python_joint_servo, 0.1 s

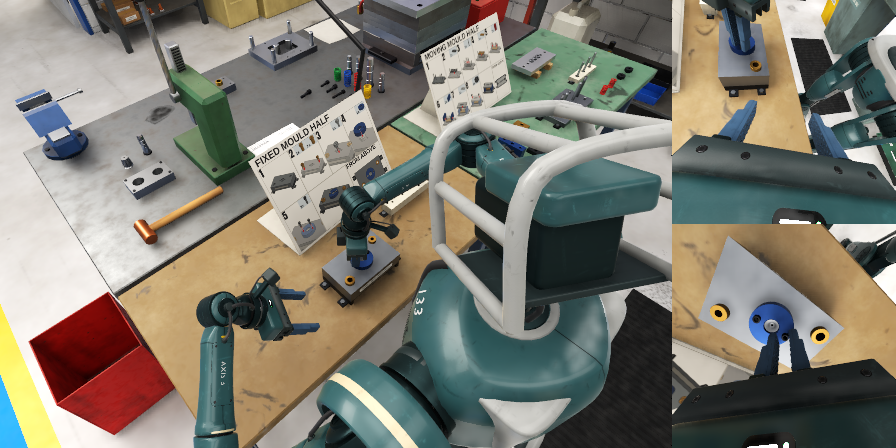R joints 80 33 -96 108 -102 81 -152, 407 -97 85, 1 0 -100, -75 67 -1, 16. L joints 27 41 -30 111 -82 88 -63, 357 104 140, -25 -73 -64, -94 33 0, 73. Torso joints 466. Base. Camera -10 322 948, 48 -41 -77, -68 -73 -3
right.servo_j([1.396, 0.570, -1.682, 1.880, -1.782, 1.421, -2.648])
right.gripper.move(0.016)
left.servo_j([0.474, 0.711, -0.531, 1.934, -1.439, 1.539, -1.093])
left.gripper.move(0.073)
torso.move(0.466)
base.move(0.000, 0.000, 0.000)

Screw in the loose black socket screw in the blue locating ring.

right.servo_j([1.366, 0.570, -1.650, 1.875, -1.799, 1.446, -2.193])
right.gripper.move(0.006)
left.servo_j([0.476, 0.710, -0.532, 1.932, -1.440, 1.539, -1.093])
